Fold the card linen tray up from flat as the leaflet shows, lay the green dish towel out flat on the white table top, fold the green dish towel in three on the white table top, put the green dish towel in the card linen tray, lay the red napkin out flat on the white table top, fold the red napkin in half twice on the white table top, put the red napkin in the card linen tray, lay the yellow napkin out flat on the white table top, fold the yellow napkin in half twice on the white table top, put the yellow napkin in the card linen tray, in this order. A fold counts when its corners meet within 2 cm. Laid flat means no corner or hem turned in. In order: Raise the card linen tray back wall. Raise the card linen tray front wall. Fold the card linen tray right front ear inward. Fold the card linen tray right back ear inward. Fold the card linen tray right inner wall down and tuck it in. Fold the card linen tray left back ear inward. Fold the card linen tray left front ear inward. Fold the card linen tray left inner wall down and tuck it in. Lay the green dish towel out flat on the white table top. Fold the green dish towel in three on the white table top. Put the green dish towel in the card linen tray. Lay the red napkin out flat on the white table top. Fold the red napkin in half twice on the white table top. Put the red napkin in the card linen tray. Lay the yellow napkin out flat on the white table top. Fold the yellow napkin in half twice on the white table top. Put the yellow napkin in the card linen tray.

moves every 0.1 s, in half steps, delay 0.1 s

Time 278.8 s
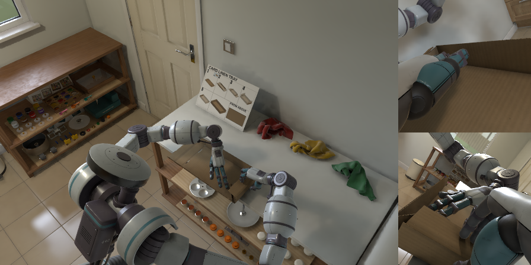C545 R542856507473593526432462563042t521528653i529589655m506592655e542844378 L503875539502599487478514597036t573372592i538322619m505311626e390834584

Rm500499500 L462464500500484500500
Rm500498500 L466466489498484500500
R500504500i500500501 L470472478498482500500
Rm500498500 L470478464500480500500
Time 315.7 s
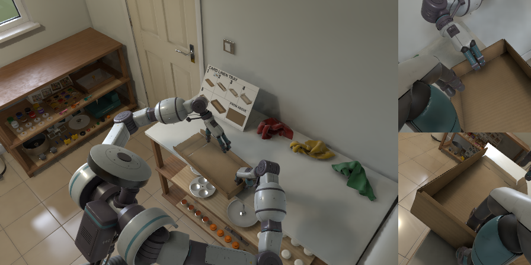C545 R538868511499600500426499567004t523550650i530575653m506573652e546840389 L503841567508599493428510569110t522506654i530376655m506375654e376816592

Rt502522491i499481493m500494498 L480490527488494488500t500498500i500504500m500505500e458510500
Rt502523490m500494498 L478492528486494488500t500496500m500505500
L477494532488496488500i500503499m500504500
L477500532488496490500t500497499i500504499m500505500
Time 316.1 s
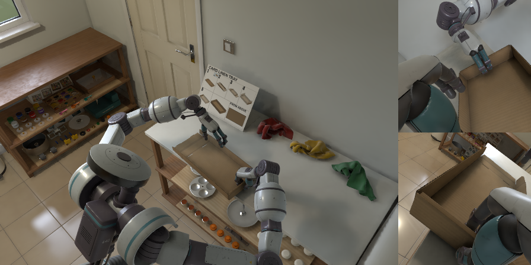C545 R538868511499600500426499567003t522550650i529575653m506573652e546839389 L499839572517598485427522564102t522503654i530379655m506381654e367818592

R500498500500496500500 L475500536490498489500t500497500i500504500
R500498500500494500500i500480493m501493498 L475502538492500489500t500497500
R500498500500492500500 L474504542493500491500t500485501i500511501m500506500
R500500500500490500500 L474504542493500491500t500497500i500504500m500503500e473508498
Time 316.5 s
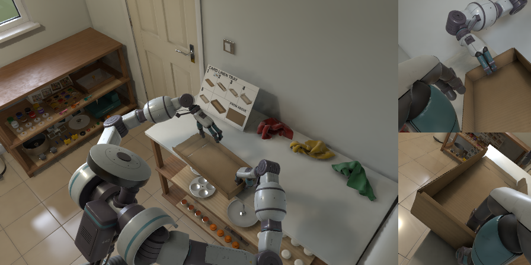C545 R538867511499600500424499565003t522550650i529575653m506572653e546840390 L495839579525595479428532562094t522499653i530384655m506385654e359822591

R500500500500488498500 L474506542491500493500t500498499i500504499m500503500e473506498
R500500500500488498500 L474504544493500493500t500498500i500501500m500503500
R500500500500488500500 L476506544493500493500t500501500i500501500m500501500
R500500500500488500500 L478508542493500493500t500497500i500503500m500501500
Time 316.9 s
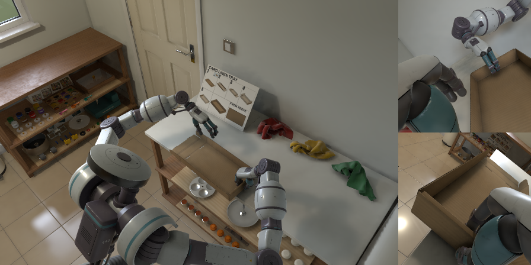C545 R538867511500600501419499559003t523550651i529575654m506572653e546840392 L489839588530592474430539560082t522492653i530390655m506390654e354824591

R500500500498488500500 L478510540495500493500t500492500i500507500m500503500
R500498500498488500500 L477508538495500495500t500499500i500502500
R500498500500490500500 L479510538495500495500t500497500i500503500
R502498500500492498500 L481510535495500495500t500502500i501500500e490504498
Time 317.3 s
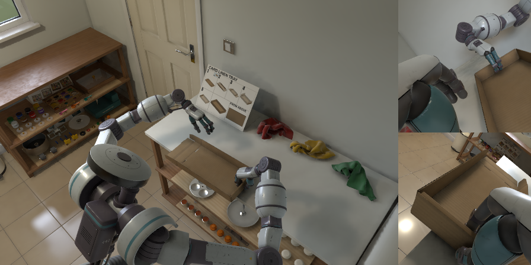C545 R538867511499600500415499552003t523550651i529575654m506571653e546840394 L485841596534589470432545558075t522489654i530394655m506392654e351827590

L481514533495500495500i500501500
R500500500 L482510531495500497500m500502500
L489508520498500498500
hold
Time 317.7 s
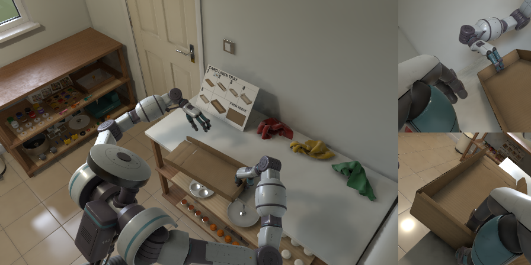C545 R538867511500600500413500550003t523550651i529574654m506572653e546840395 L481843603537587467434550556075t522489654i530395655m506394654e349829589

Li500499500
L500500498500500500500
L498502500
R500504500 L492516499
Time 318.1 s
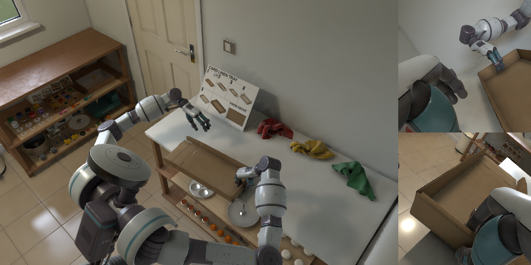C545 R538867511500600500413500550003t523550651i529574654m506572653e546840395 L481843603538587467434550556075t522489654i530395655m506394654e349829589

R500508500 L485532496500498500500
R500512500t501524490m500493496 L481542493500496500500
R498514500 L481540493
R500518500 L481540495500498500500e471508492
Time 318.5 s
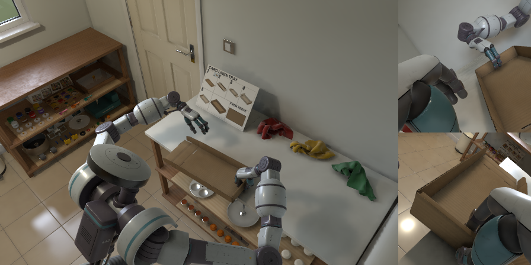C545 R538868511500600500413499550003t522549651i529574654m506571652e546840395 L478849602538587468433550555075t522489654i530394655m506394654e346831588

R500520502 L481538497500498500500e473504494
R500522502t503525489i500482493m500494498 L482530491
L483520484
L483510478
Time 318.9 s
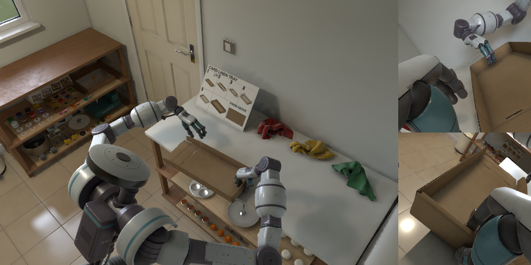C545 R538868511499600501413499550003t522549651i529574653m506571652e546840395 L474856600539587469433550555075t522489654i530394655m506394654e340833587

L480504475
L479502471
L481502468
L486500462
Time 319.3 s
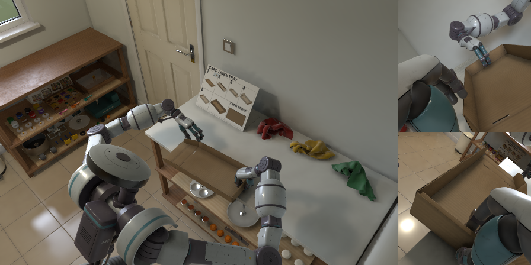C545 R538868511499600501413499550003t522549651i529574653m505571652e546840395 L470857594539587469433550555075t521489654i530394655m506394654e333833585

L491500455e471490494
L500500449t500500499
L508498446
L518500447
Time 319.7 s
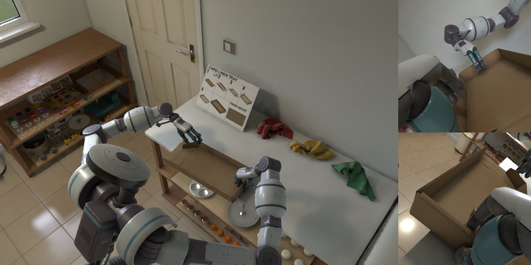C545 R538868511499600501413499550003t522549651i529574653m505571653e546840395 L468856585539587469433550555075t521490653i530394655m506394654e328831584

L529500449
L538502458
L543502465e529506508
L547502475t501499501e534504509
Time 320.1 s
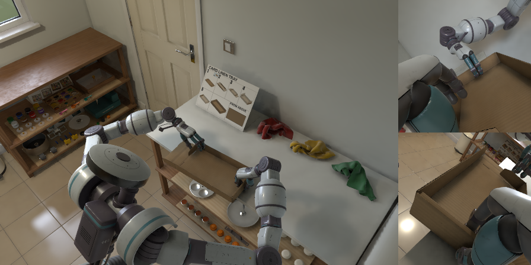C545 R538868511499600501413499550003t522549651i529574653m505571653e546840395 L474856575538587469433550555075t521490653i530394655m506394654e329833584

L548502481
L549502490
L548502497
L545504503t500498500
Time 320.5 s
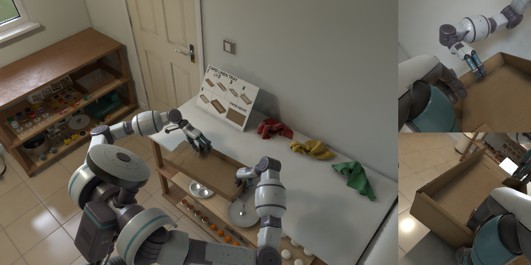C545 R538868511499600501413499550003t522549651i529574653m505571653e546840395 L483856571538587468433550555075t522490653i530394655m506394654e337835586

L542506508
L536504511
L530502512
L520502509
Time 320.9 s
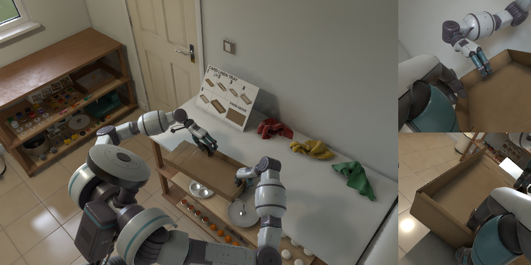C545 R538868511499600501413499550003t522549651i529574653m505571653e546840395 L491856572538587468433550555074t522489653i530394655m506394654e346837586

L509502505
Lt499500500
hold
hold
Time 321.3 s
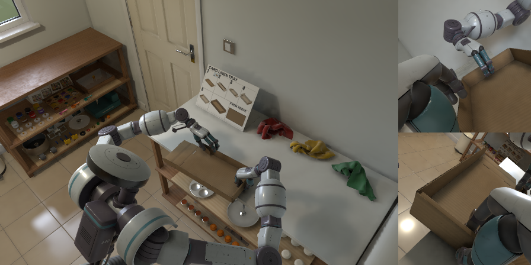C545 R538868511499600501413499550003t522549651i529574653m505571653e546840395 L492856573539587468433550555074t522489653i530394655m506394654e348837586

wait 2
L505504503
hold
Lt499501499
L502504502
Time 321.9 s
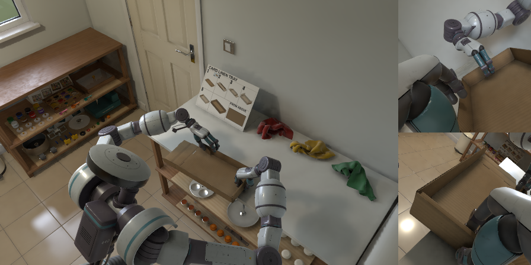C545 R538868511499600501413499550003t522549651i529574653m505571653e546840395 L493856573539587468433550555074t521489653i530394655m506394654e348837586

hold
Lt499501500
L502490502e499488504
L500466500e497478507
L498450498e495476507
L495452495e493480507
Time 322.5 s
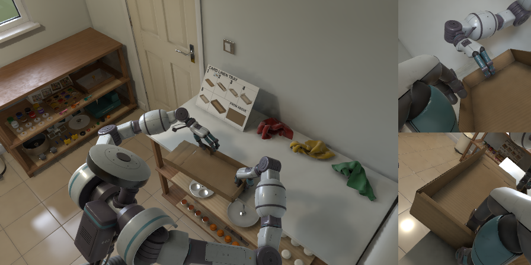C545 R538868511499600501413499550003t522549651i529574653m505571653e546840395 L492853573539587468433550555076t521490653i530394655m506394654e348835587

L486466490t500499500e484484504
L476476487
L457482484
L437488483
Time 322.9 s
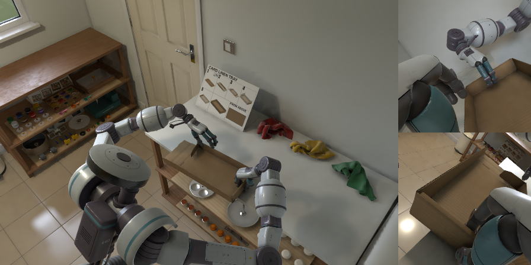C545 R538868511499600501413499550003t522549651i529574653m505571653e546840395 L489845570539587469433550555075t521490653i530394655m506394654e345831588

L418490480
L408492478e400470483
L405496474e398464479
L407498472e399462475
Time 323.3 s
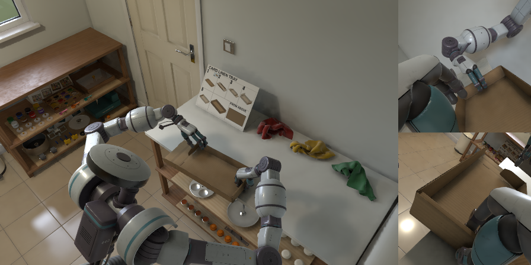C545 R538868511499600501413499550003t522549651i529574653m505571653e546840395 L473842566539587469433550555075t521490653i530394655m506394654e328828586

L406502468
L404504466
L408506465
L416510466
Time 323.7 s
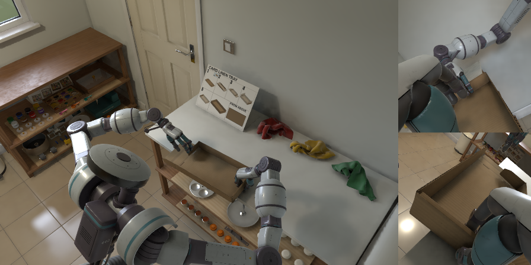C545 R538868511499600501413499550003t522549651i529574653m505571653e546840395 L453842559539587469433550555075t521490653i530394655m506394654e307819579

L433512472
L450514479
L468520487
L481534493
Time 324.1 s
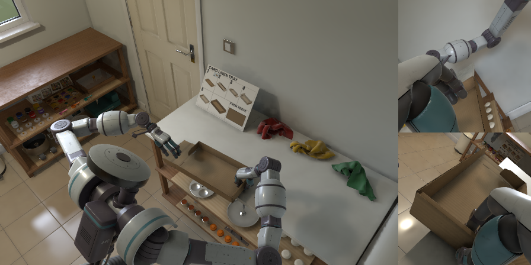C545 R538868511499600501413499550003t522549651i529574653m505571653e546840395 L438843553539587469433550555075t521490653i530394655m506394654e292808572

L489548496
L493560497
L501552504
L508534513
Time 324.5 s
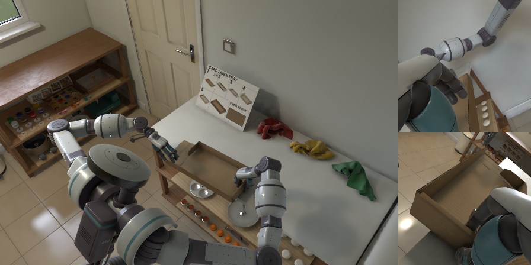C545 R538868511499600501413499550003t522549651i529574653m505571653e546840395 L435852551539587469433550555075t521490653i530394655m506394654e289807570

L517516522
L522506527e520516513
L527502528
L529500532
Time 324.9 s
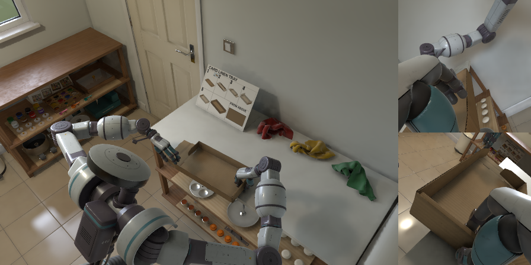C545 R538868511499600501413499550003t522549651i529574653m505571653e546840395 L437857555539587468433550555075t521490653i530394655m506394654e292811572

L535502529t500500501
L542502526
L551502518
L556502512
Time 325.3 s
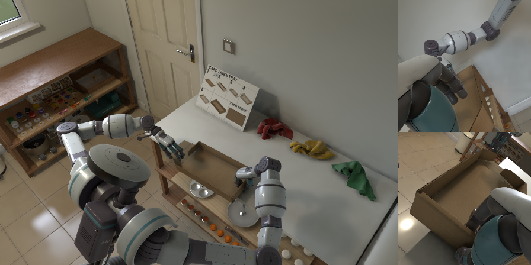C545 R538868511499600501413499550003t522549651i529574653m505571653e546841395 L444856560539587468433550555075t522490654i530394655m506394654e299817575

L561502501
L562502493
L558500483
L551500476t499499499e540516512
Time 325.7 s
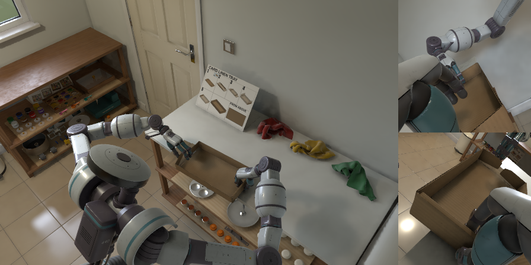C545 R538868511499600501413499550003t522549651i529574653m505571653e546841395 L455857560538587468433550555075t522490654i530394655m506394654e309825579

L544500467
L536502458
L528504455
L520502457
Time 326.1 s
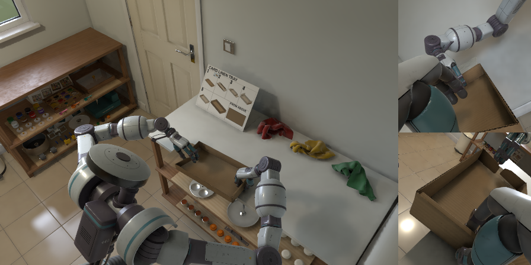C545 R538868511499600501413499550003t522549651i529574653m505571653e546840395 L464856554538587468433550555075t521489653i530394655m506394654e317828582

L512502462
L508502462
L505502465t501499500
L499502468e496494501
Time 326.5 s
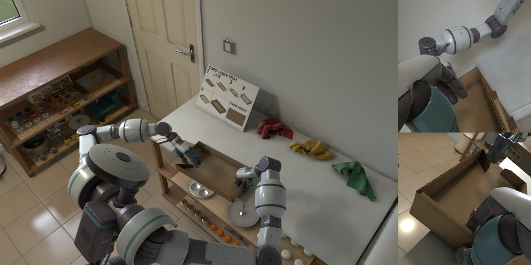C545 R538868511499600501413499550003t522549651i529574653m505571653e546840395 L467856545538587469433550555075t521490653i530394655m506394654e319830582

L499502478e494492501
L498502490t501500501
hold
hold
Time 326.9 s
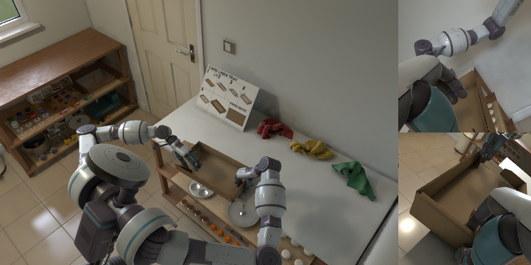C545 R538868511499600501413499550003t522549651i529574653m505571653e546840395 L467857540539587469433550555074t521489653i530394655m506394654e319829582

hold
hold
R500516500t501513495i500491497m501497499 L507478505
R500512500t500499500i500499500m500499500 L511456508
R500508500i500501500m500501500 L511446508
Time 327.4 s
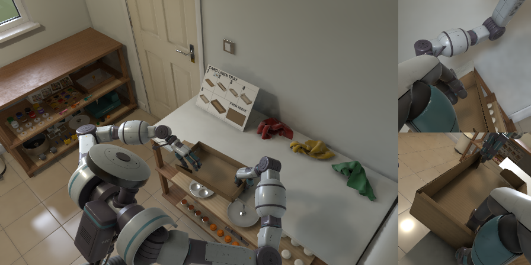C545 R538868511499600501413499550003t522549651i529574653m506571653e546840395 L467855540539587468433550555075t521489654i530394655m506394654e319828582

R502504500 L507456507i500501500m500501500
R502500500 L500466510t500499500i500502500
R500496500t500501500i500501500m500501500 L488480514498500498500t500492500i500506500m500503500
Rt500497500i500504500m500504500 L473488524t500501499i500501500m500501500
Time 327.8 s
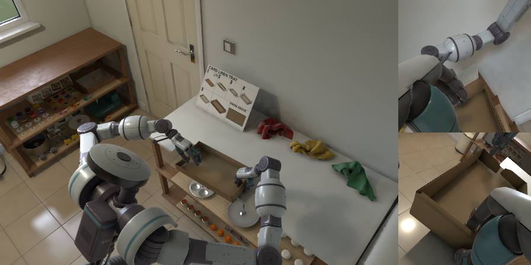C545 R538868511500600500413500550007t523547651i529575653m505573653e546840395 L468846542539587469433550555074t522489654i530395655m506395654e321826584

Rt499488501i500510501m500510501 L457490537497500496500t500499499i500502500m500503500e453478487
Rt499481501i500515501m500514501 L441490553497500496500t500498500i500503500e439468483
R500496500t499492501i501503500m500503501 L431494563t500490500i500507500m500504500e432466476
R500478500500502500500t500496501i501501500m500501501 L423496568498500498500t500498500i500502500m500502500e429464472
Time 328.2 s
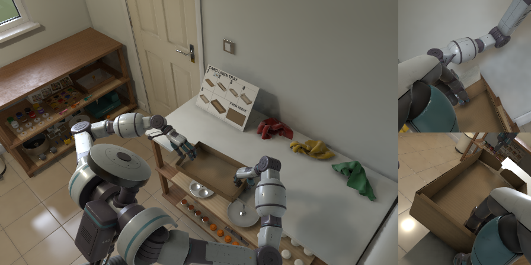C545 R538867511500600500413500550027t522536652i529585654m505582654e546840395 L460843549541585467434552554068t522487653i530399655m506398654e312822581

R500458502500506500500t500498500i500501500m500502500 L421498569495500497500t500496500i500503500m500502500e431458472
R498452500500508500500t500493500i500507500m500508500e508480501 L423506564t500501500i500499500m499502500
R498450502500510500500t500498500i500502500m500502500 L428512561496500499500i500501500
R498454502500510500500t500496500i500503500m500503500 L432526557497500496500t500499500i500501500m500501500
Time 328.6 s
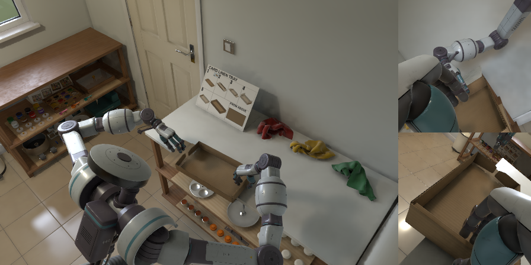C545 R538861511500600500415500553037t521530653i530589654m505586654e547837395 L444843563543584466435555553059t522481653i530403655m506400654e298813575

R496466501498508502500t500497500i500503500m500503500 L437544554497500496500t500495500i500504500m500501500
R495474505500506502500t500493500i500507500m500507500 L448552544498502498500t499500500i500501500
R491482509500504500500t500498500i500502500m500502500 L462554530496502499500t500495500i500504500m500503500
R482486517500504500500t500496500i500504500m500504500 L480552515t500501500i500499500m500502500
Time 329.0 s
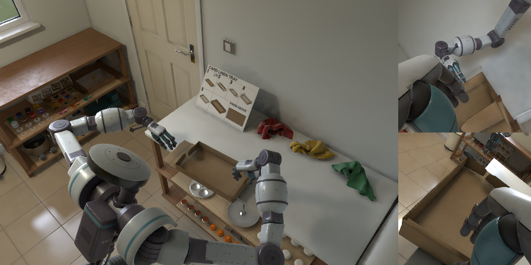C545 R537853511499600500418499558046t521526653i530593654m505591654e548834395 L432849574545582464437558551055t522479653i530405655m506402654e290808571

R473486524 L493552507t500501500
R463486536500502500500t500494500i500506500m500506500 L500552500
R452488546t500498500i500502500m500502500 L500554500
R441490553500502500500t500495500i500504500m500504500e500498551 L500554500
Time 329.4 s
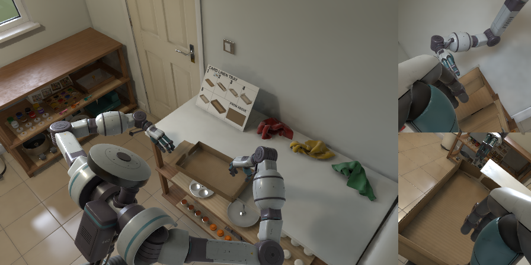C545 R532850516499600500420499559055t521521653i530598654m505595654e548834400 L429860576545581463437559551055t521480653i530404655m506404654e290810571

R432490559t500498500i500502500m500502500 L502550500
R425490566500502500500t500494500i500505500m500505500 L502532498
R420494573500502500500t500498500i500502500m501501500
R419496577502504500500t500495500i500504500m501504500
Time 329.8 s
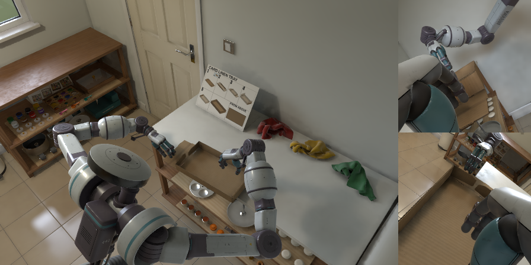C545 R518848528500600499420500560063t521517653i530602654m505599654e547834413 L429870576545581462437559551056t521480653i530404655m506404654e292815571

R419498577t500498500i500502500m500501500e481502578
R420498575t500495500i500505500m500505500e481498578
R424494572502502500500t501499500i500501500m500501500e480496578
R429498567t501496500i500504500m500504500e475500575
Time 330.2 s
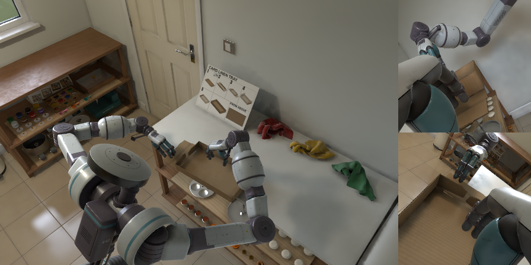C545 R502847544500600500421500562070t521513653i530606654m506602654e544834430 L429870576545581463437558551056t521480653i530404655m506404654e292814571

R433498565500502500500t500499500i500501500m500502500e474498571
R433504565t500495500i500505500m500505500e470496571
R432508569500500498500t500499500i500501500m500501500
R433514565t500496500i500504500m500504500
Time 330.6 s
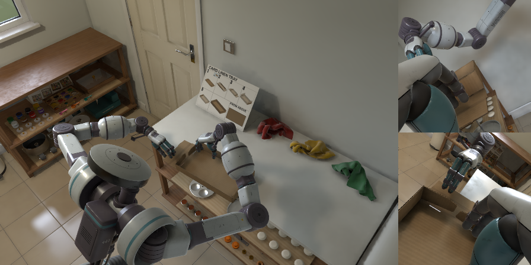C545 R488847558500600499422501563077t521510653i530609654m506606654e538834445 L429870576545581463437558551056t521480653i530404655m506404654e292814571

R440518556t500499500i500501500m500501500
R454520543502500498500t500495500i500504500m500504500
R466522531t500499500i500501500m500501500 L500500500
R480524517500500498500t500496500i500504500m500504500
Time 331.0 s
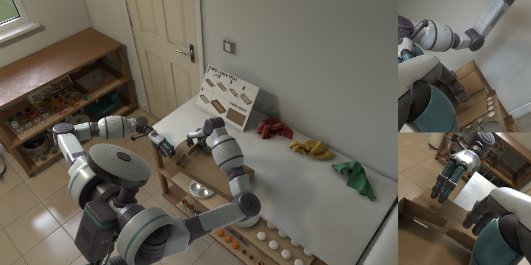C545 R475850570501600498422502562083t521507653i530612654m506609654e531834458 L429870576545581463437559551056t521480653i530404655m506404654e292814571

R491530507t500494500i500506500m500506500
R496538503t500490500i500509500m500510500
R500546500t500489500i500509500m500511500
R502554500t500489500i500509499m500511500e500524486
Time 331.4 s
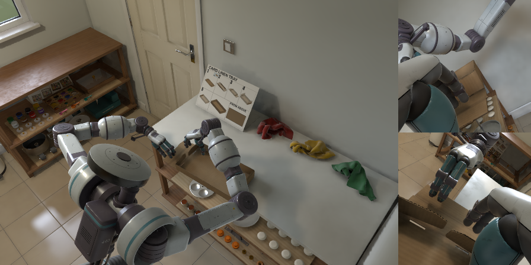C545 R472856572502600498422503562097t521500653i530619655m506616654e529837460 L429870576545581463437559551056t521480653i530404655m506404654e292814571

R502554500t500490499i500507499m500510500e500522486
R500536498m500507500
R500514498
hold
